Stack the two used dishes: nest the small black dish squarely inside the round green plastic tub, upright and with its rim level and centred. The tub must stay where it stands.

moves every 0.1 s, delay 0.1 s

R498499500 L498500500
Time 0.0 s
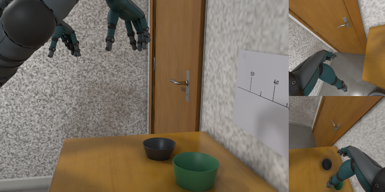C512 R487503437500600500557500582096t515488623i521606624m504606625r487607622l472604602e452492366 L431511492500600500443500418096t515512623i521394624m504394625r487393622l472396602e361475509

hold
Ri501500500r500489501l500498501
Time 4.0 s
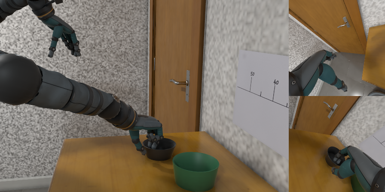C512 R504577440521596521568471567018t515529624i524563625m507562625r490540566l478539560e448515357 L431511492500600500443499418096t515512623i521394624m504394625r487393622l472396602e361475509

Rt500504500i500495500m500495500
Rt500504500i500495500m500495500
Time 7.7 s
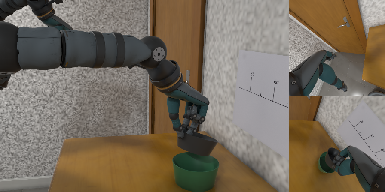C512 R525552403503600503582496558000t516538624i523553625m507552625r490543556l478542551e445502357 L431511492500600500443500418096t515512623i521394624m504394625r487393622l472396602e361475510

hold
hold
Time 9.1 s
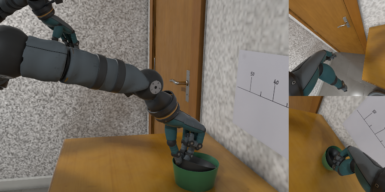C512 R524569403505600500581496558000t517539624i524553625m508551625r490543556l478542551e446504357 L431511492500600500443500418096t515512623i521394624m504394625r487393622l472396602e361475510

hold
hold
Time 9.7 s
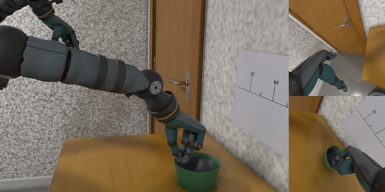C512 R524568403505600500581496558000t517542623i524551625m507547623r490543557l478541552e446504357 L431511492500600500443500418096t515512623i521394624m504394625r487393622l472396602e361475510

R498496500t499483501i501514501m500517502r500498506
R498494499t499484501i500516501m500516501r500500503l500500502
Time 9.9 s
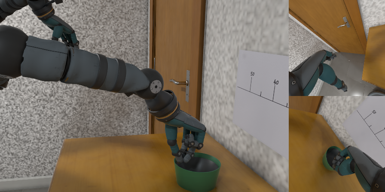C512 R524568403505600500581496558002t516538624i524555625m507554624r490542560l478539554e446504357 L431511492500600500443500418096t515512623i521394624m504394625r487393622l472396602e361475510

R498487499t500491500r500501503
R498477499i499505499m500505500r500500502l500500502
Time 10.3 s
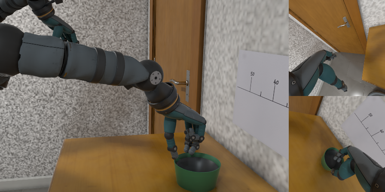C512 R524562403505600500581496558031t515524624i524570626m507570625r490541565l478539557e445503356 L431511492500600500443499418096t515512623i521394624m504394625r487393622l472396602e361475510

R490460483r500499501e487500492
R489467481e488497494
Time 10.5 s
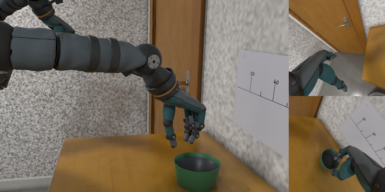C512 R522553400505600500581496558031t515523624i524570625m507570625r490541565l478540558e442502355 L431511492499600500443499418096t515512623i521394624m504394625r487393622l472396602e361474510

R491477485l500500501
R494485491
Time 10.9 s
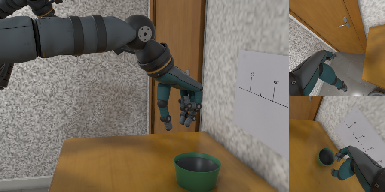C512 R519543394505600500581496558032t515523624i524570625m507570625r490540566l479539559e437501353 L431511492500600500443499418096t515512623i521394624m504394625r487393622l472396602e361475509

hold
hold
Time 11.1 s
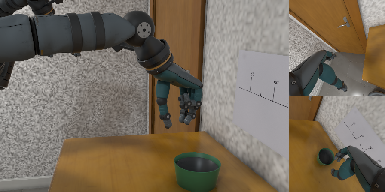C512 R519541393505600500581496558032t515523624i524570625m507570625r490540566l478539559e437501352 L431511492500600500443499418096t515512623i521394624m504394625r487393622l472396602e361475509

hold
hold
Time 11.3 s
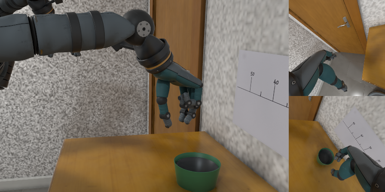C512 R519541393505600500581496558032t515523624i524570625m507570625r490540566l478539559e437501352 L431511492500600500443500418096t515512623i521394624m504394625r487393622l472396602e361475509

hold
hold
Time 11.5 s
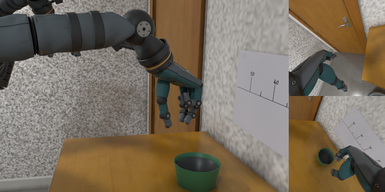C512 R519541393505600500581496558032t515523624i524570625m507570625r490540566l478539559e437501352 L431511492500600500443500418096t515512623i521394624m504394625r487393622l472396602e361475509

hold
hold
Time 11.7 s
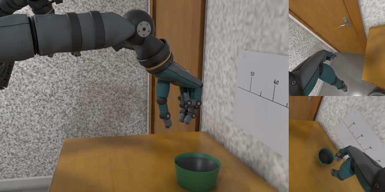C512 R519541393505600500581496558032t515523624i524570625m507570625r490540566l478539559e437501352 L431511492500600500443500418096t515512623i521394624m504394625r487393622l472396602e361475509

hold
hold
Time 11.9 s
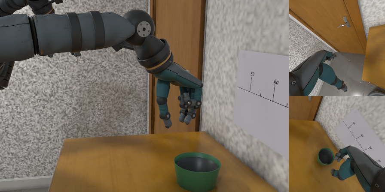C512 R519541393505600500581496558032t515523624i524570625m507570625r490540566l478539559e437501352 L431511492500600500443500418096t515512623i521394624m504394625r487393622l472396602e361475509

done
